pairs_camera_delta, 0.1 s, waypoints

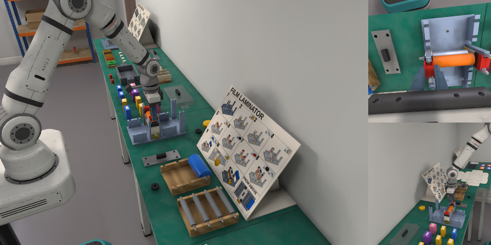R -129 -27 1267, 3 84 55, -33 -51 80, 18. Base. Camera 789, -3 -84 -55

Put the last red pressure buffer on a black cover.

position x=+1 y=+9 z=+5 rotation rx=-0.3 ry=-0.6 rz=+0.0 grip=-8 | base forward=+0 left=+0 turn_left=+0.0
